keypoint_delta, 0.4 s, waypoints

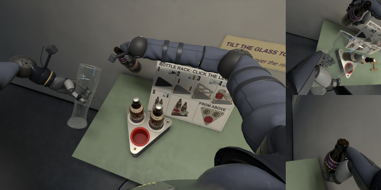R -77 474 554, -2 97 23, -46 -21 86, 62, tips 16 11 125, 21 88 127, 4 88 126, -13 86 121, -27 86 110. L -225 467 316, 72 47 -51, -7 -69 -72, 50, tips 15 -13 124, 20 -77 125, 4 -79 126, -12 -81 121, -27 -84 109. Base. Head -19 54. Camera 1599, 0 81 58, 100 0 0

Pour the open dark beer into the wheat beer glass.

R492482477529491535514502492t498529494i500496500m500481496r500500500l499502500 L500498499502510509499491489t503469494i500518497m500511498r499504500l500501500 B500500500
